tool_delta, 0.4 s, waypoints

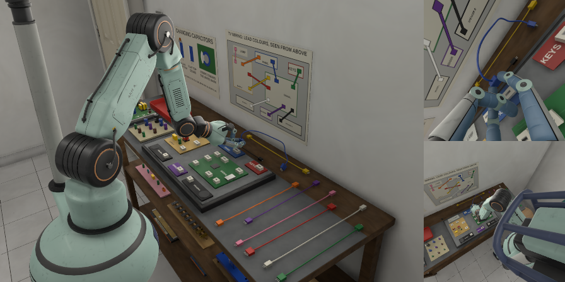R 52 665 1181, 76 53 38, -41 84 -35, 25, tips 0 28 103, 17 5 151, -15 5 149. Base. Camera 758, -4 49 87, 100 8 0

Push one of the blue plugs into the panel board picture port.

R500500500500500500485t500500500i490498497m509499497 B500500500
